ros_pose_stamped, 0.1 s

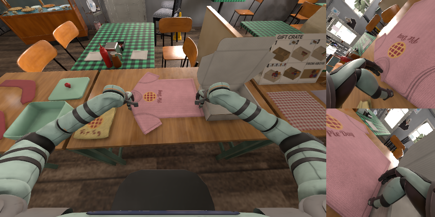R 530 -206 50, 0 0 -100, 100 3 0, 50, tips 13 8 105, 18 70 105, 4 71 105. L 515 179 52, 0 0 -100, -100 -2 0, 50, tips 13 -8 105, 18 -71 106, 4 -71 105. Base. Head 0 47. Camera 144 0 544, 57 0 -82, 0 -100 0
right_pose: {position: {x: 0.5305, y: -0.2058, z: 0.0499}, orientation: {x: -0.697, y: -0.717, z: 0.001, w: 0.001}}
right_gripper: {position: 0.0497}
right_thumb: {thumb_x: 0.0127, thumb_y: 0.0084, thumb_z: 0.1047}
right_index: {index_x: 0.0177, index_y: 0.0703, index_z: 0.1052}
right_middle: {middle_x: 0.0035, middle_y: 0.0710, middle_z: 0.1053}
left_pose: {position: {x: 0.5151, y: 0.1795, z: 0.0520}, orientation: {x: -0.713, y: 0.701, z: 0.002, w: 0.000}}
left_gripper: {position: 0.0497}
left_thumb: {thumb_x: 0.0128, thumb_y: -0.0083, thumb_z: 0.1046}
left_index: {index_x: 0.0177, index_y: -0.0706, index_z: 0.1055}
left_middle: {middle_x: 0.0035, middle_y: -0.0708, middle_z: 0.1051}
base: {forward: 0.0000, left: 0.0000, turn_left: 0.000}
head: {pan: 0.000, tilt: 0.821}

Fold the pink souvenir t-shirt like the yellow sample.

right_pose: {position: {x: 0.5320, y: -0.2061, z: 0.0383}, orientation: {x: -0.697, y: -0.717, z: 0.001, w: 0.000}}
right_gripper: {position: 0.0498}
right_thumb: {thumb_x: 0.0128, thumb_y: 0.0081, thumb_z: 0.1047}
right_index: {index_x: 0.0177, index_y: 0.0701, index_z: 0.1056}
right_middle: {middle_x: 0.0035, middle_y: 0.0703, middle_z: 0.1048}
left_pose: {position: {x: 0.5159, y: 0.1757, z: 0.0388}, orientation: {x: -0.716, y: 0.698, z: 0.002, w: 0.000}}
left_thumb: {thumb_x: 0.0130, thumb_y: -0.0080, thumb_z: 0.1047}
left_index: {index_x: 0.0177, index_y: -0.0707, index_z: 0.1055}
left_middle: {middle_x: 0.0036, middle_y: -0.0701, middle_z: 0.1052}
base: {forward: -0.0001, left: 0.0002, turn_left: 0.000}
